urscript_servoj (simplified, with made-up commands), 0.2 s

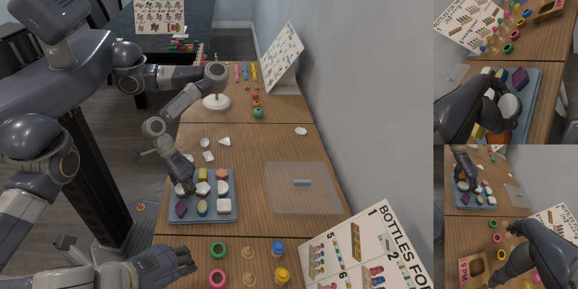R joints 84 81 -62 93 111 -94 -47, 400 -361 212, 0 0 -100, 50 86 0, 96, tips 15 -12 123, 21 106 124, 4 106 125, -13 107 122, -28 104 102. L joints 15 84 -112 129 32 -79 96, 313 -20 46, 2 -1 -100, -87 49 -2, 52, tips 15 -13 125, 24 -79 125, 6 -80 124, -10 -43 56, -22 -42 51. Torso joints 474. Camera 564 -514 759, -17 71 -68, 97 22 -2
right: servoj([1.4677, 1.4076, -1.0801, 1.6256, 1.9315, -1.6449, -0.8161])
right: rq_move(0)
right: set_thumb([0.015, -0.012, 0.123])
right: set_index([0.021, 0.106, 0.124])
right: set_middle([0.004, 0.106, 0.125])
right: set_ring([-0.013, 0.107, 0.122])
right: set_little([-0.028, 0.104, 0.102])
left: servoj([0.2630, 1.4665, -1.9468, 2.2472, 0.5607, -1.3754, 1.6811])
left: rq_move(117)
left: set_thumb([0.015, -0.013, 0.125])
left: set_index([0.024, -0.079, 0.125])
left: set_middle([0.006, -0.080, 0.124])
left: set_ring([-0.010, -0.043, 0.056])
left: set_little([-0.022, -0.042, 0.051])
set_torso([0.474])

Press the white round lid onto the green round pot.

right: servoj([1.4683, 1.4073, -1.0802, 1.6265, 1.9313, -1.6447, -0.8162])
left: servoj([0.2641, 1.4671, -1.9465, 2.2482, 0.5613, -1.3748, 1.6804])
left: rq_move(110)
left: set_thumb([0.015, -0.011, 0.125])
left: set_index([0.024, -0.081, 0.125])
left: set_middle([0.006, -0.080, 0.125])
left: set_ring([-0.010, -0.042, 0.057])
left: set_little([-0.022, -0.041, 0.052])
